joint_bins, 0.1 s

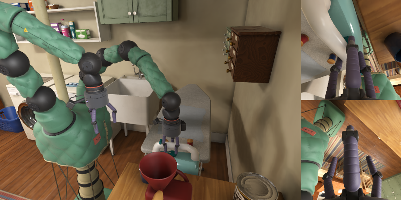R joints -5 -1 -1 133 -25 53 -49, 355 -211 1166, 0 0 -100, 94 -34 0, 89. L joints -23 57 15 64 -23 55 38, 608 -74 984, 0 0 -100, 0 -100 0, 42. Torso joints 326. Camera 737 -728 1544, -29 86 -42, 95 30 -5

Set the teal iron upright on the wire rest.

128 128 128 128 128 128 128 223 128 129 128 127 128 128 128 81 128
